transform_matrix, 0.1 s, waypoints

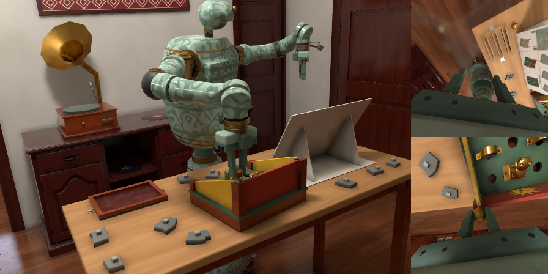R 460 -570 183, -1 0 -100, 40 92 0, 26. L 390 322 323, 0 0 -100, 37 -93 0, 62. Base. Camera 858 -1378 555, -50 82 -29, 86 50 -6
right matrix: -0.916 0.401 -0.012 0.460 0.401 0.916 0.002 -0.570 0.012 -0.003 -1.000 0.183; gripper: 0.026
left matrix: 0.927 0.375 -0.002 0.390 0.375 -0.927 0.000 0.322 -0.002 -0.001 -1.000 0.323; gripper: 0.062
base: 0.000 0.000 0.000

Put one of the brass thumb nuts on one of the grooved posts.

right matrix: -0.916 0.401 0.001 0.460 0.401 0.916 -0.005 -0.569 -0.003 -0.004 -1.000 0.172; gripper: 0.000
left matrix: 0.927 0.375 -0.006 0.390 0.375 -0.927 0.000 0.322 -0.006 -0.003 -1.000 0.323
base: 0.000 0.000 0.001
